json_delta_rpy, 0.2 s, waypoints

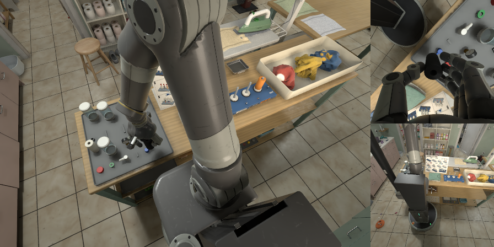R 377 136 157, 0 0 -100, 74 67 0, 38, tips 0 -30 176, 30 26 178, 0 31 179, -30 25 178. Base. Head -26 60. Camera 0 127 895, 45 -22 -87, -44 -90 0

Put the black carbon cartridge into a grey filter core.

{"arm": {"position": {"x": 9.1, "y": -60.7, "z": 17.5}, "rotation": {"roll": -0.2, "pitch": 0.4, "yaw": -0.1}, "grip": 0.15, "thumb": {"thumb_x": 0.0, "thumb_y": 1.8, "thumb_z": -0.3}, "index": {"index_x": 0.0, "index_y": 1.1, "index_z": 0.3}, "middle": {"middle_x": 0.0, "middle_y": -4.8, "middle_z": -1.0}, "ring": {"ring_x": 0.0, "ring_y": 1.1, "ring_z": 0.0}}, "base": {"forward": 0.1, "left": 0.0, "turn_left": 0.0}}
